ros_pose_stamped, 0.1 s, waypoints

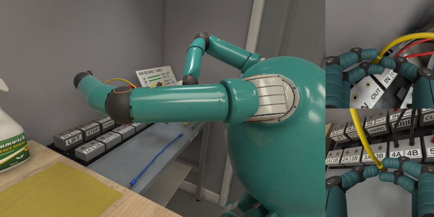R 499 76 974, 75 28 -60, 10 -94 -31, 1, tips 0 -9 129, 12 12 132, -12 5 129. L 737 103 1025, 47 -77 -43, -74 -61 28, 0, tips 0 9 131, 12 -11 133, -12 0 127. Base. Camera 59 721 1262, 45 -83 -33, -87 -49 3
right_pose: {position: {x: 0.4989, y: 0.0757, z: 0.9740}, orientation: {x: -0.893, y: 0.020, z: -0.418, w: 0.166}}
right_gripper: {position: 0.0006}
right_thumb: {thumb_x: 0.0000, thumb_y: -0.0092, thumb_z: 0.1294}
right_index: {index_x: 0.0115, index_y: 0.0115, index_z: 0.1317}
right_middle: {middle_x: -0.0115, middle_y: 0.0054, middle_z: 0.1292}
left_pose: {position: {x: 0.7368, y: 0.1031, z: 1.0247}, orientation: {x: 0.793, y: -0.293, z: 0.420, w: 0.329}}
left_gripper: {position: 0.0000}
left_thumb: {thumb_x: 0.0000, thumb_y: 0.0089, thumb_z: 0.1305}
left_index: {index_x: 0.0115, index_y: -0.0109, index_z: 0.1328}
left_middle: {middle_x: -0.0115, middle_y: 0.0000, middle_z: 0.1273}
base: {forward: 0.0000, left: 0.0000, turn_left: 0.000}

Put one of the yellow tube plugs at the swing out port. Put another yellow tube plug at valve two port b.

right_pose: {position: {x: 0.4994, y: 0.0756, z: 0.9736}, orientation: {x: -0.892, y: 0.021, z: -0.421, w: 0.166}}
right_gripper: {position: 0.0000}
right_thumb: {thumb_x: 0.0000, thumb_y: 0.0009, thumb_z: 0.1213}
right_index: {index_x: 0.0115, index_y: -0.0094, index_z: 0.1147}
right_middle: {middle_x: -0.0115, middle_y: 0.0114, middle_z: 0.1341}
left_pose: {position: {x: 0.7360, y: 0.1025, z: 0.9773}, orientation: {x: 0.797, y: -0.297, z: 0.412, w: 0.327}}
left_thumb: {thumb_x: 0.0000, thumb_y: -0.0003, thumb_z: 0.1243}
left_index: {index_x: 0.0115, index_y: 0.0020, index_z: 0.1267}
left_middle: {middle_x: -0.0115, middle_y: -0.0007, middle_z: 0.1271}
base: {forward: 0.0000, left: 0.0002, turn_left: 0.000}
